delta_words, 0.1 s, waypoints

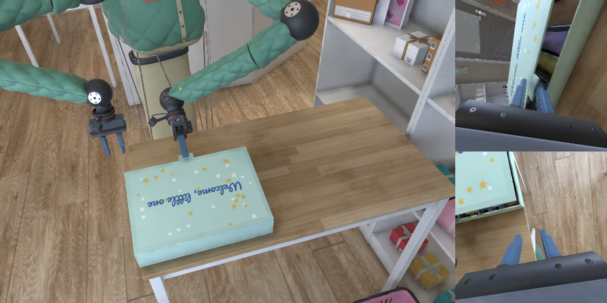R -413 807 879, 6 97 -21, -96 0 -27, 38. L -181 831 875, 23 52 -82, -14 86 50, 20. Base. Camera 962, -3 68 73, 100 4 0

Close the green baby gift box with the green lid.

R up 1 tipaway 0 L down 14 away 2 tipaway 0 close 1 B500500500
